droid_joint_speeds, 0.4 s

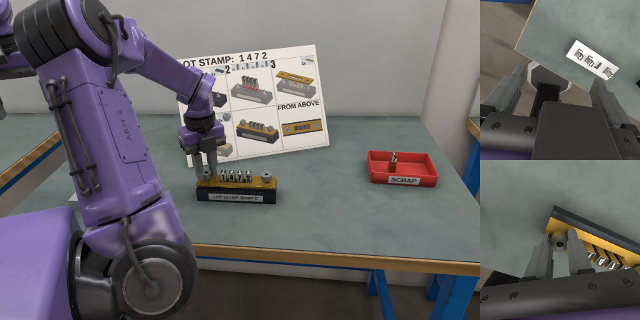R joints 154 -12 -27 108 45 -65 149, 463 -363 67, 0 0 -100, 21 -98 0, 24. L joints 138 -14 33 40 29 -120 72, 557 -6 249, 0 0 -100, 0 -100 0, 94. Torso joints 632. Camera -242 -290 519, 84 -19 -52, -25 -97 -5

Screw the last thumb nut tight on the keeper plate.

[0.00, 0.01, 0.00, 0.00, 0.00, 0.01, 0.00, 0.60, 0.00, 0.00, 0.00, 0.00, 0.00, 0.00, 0.00, 0.00, 0.000]
